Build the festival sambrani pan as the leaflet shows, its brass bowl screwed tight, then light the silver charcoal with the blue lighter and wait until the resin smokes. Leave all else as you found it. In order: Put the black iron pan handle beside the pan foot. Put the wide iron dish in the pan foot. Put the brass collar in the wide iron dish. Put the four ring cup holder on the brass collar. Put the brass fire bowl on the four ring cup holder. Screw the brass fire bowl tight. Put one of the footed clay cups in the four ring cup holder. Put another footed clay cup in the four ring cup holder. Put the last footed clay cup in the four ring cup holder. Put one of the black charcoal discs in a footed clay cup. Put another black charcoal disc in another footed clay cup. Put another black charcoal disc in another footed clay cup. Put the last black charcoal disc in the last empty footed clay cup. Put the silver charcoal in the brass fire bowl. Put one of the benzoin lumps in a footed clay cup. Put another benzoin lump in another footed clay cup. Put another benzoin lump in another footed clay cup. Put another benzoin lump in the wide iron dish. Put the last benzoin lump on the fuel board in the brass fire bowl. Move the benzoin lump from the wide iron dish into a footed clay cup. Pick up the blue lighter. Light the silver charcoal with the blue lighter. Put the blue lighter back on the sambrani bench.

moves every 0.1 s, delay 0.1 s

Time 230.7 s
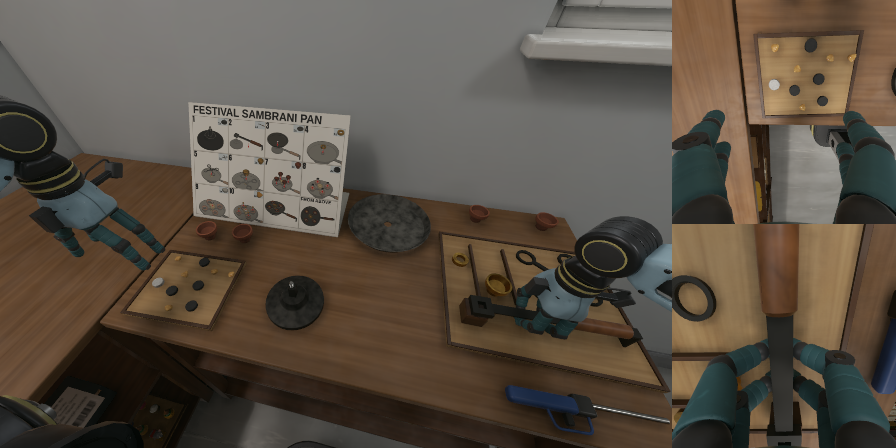C545 R594623308500600499480499402000t519493628i519502627m481504629r481494630e626563239 L405590325499600500598501479112t519566631i519434631m481434631r481566631e379567260 E512545

Rt500520489i500471477m500467473r500536472
Rt500510494i500482487m500478484r500524483
Rt500491501i500508500m500505498r500497497
Rt500477503i500528503m500526501r500476501
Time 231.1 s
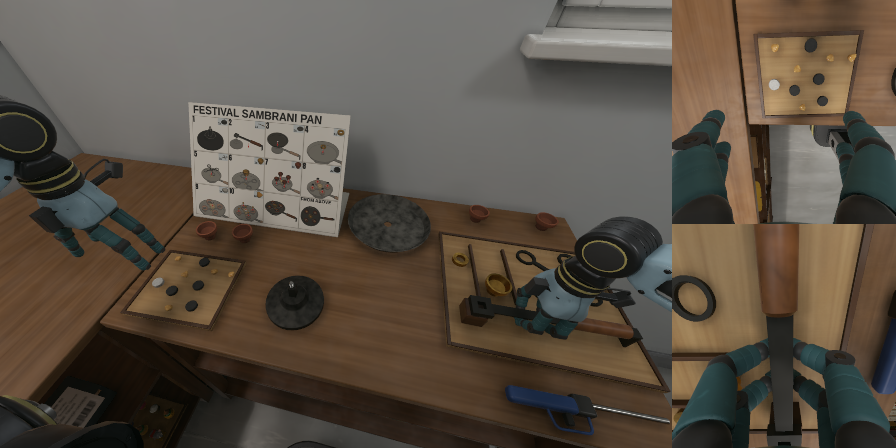C545 R594623308500600499480499402000t519492628i519502627m481504629r481494630e626563239 L405590325499600500598501479112t519566631i519434631m481434631r481566631e379567260 E512545

Rt500477504i500531504m500528502r500472502
Ri500524503r500477502
hold
Rt500498500i500504500r500496500
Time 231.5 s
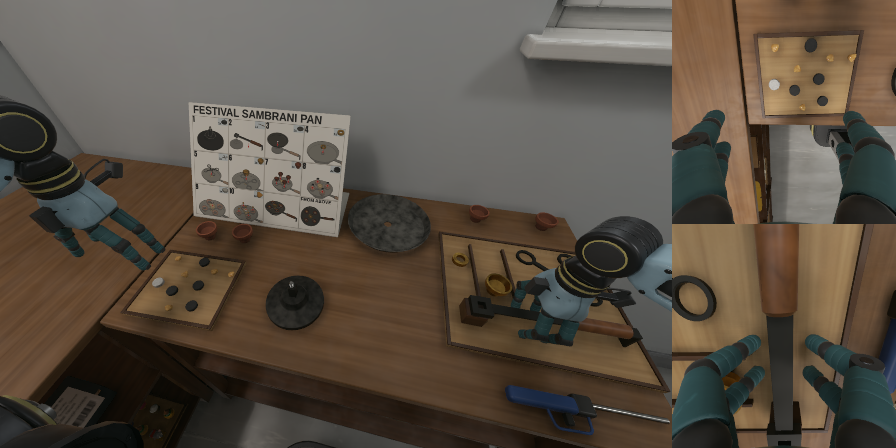C545 R594623308499600499480499402046t519469631i519531631m481531631r481468631e627563239 L405590325499600500598501479112t519566631i519434631m481434631r481566631e379567260 E512545

Rr500499500
hold
hold
hold
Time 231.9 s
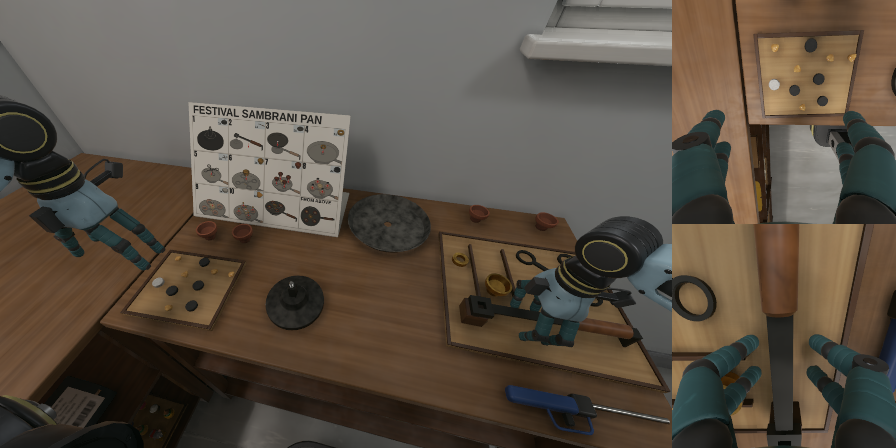C545 R594623308499600499480499402048t519468631i519532631m481532631r481467631e626563239 L405590325499600500598501479112t519566631i519434631m481434631r481566631e379567260 E512545

hold
R503497499
R505493498
R510488497
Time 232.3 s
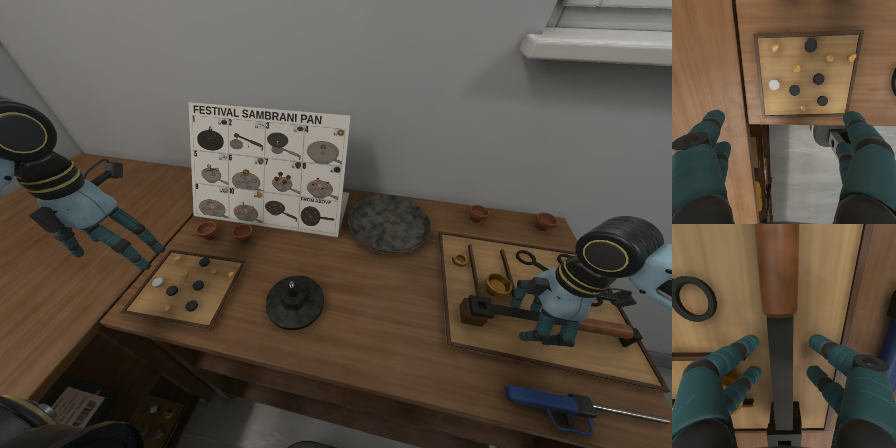C545 R595623308499600499480499402048t519468631i519532631m481532631r481467631e627563239 L405590325499600500598501479112t519566631i519434631m481434631r481566631e379567260 E512545

R515486495
R521488494
R526492494
R527496494
